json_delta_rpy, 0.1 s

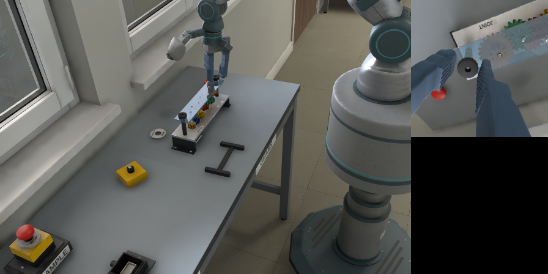R 552 198 131, 3 8 -100, 33 94 8, 33. Base. Camera -342 1108 858, 57 -55 -61, -73 -68 -8

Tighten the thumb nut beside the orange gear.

{"arm": {"position": {"x": -3.0, "y": 0.3, "z": -0.2}, "rotation": {"roll": 0.1, "pitch": 0.0, "yaw": 12.5}}}
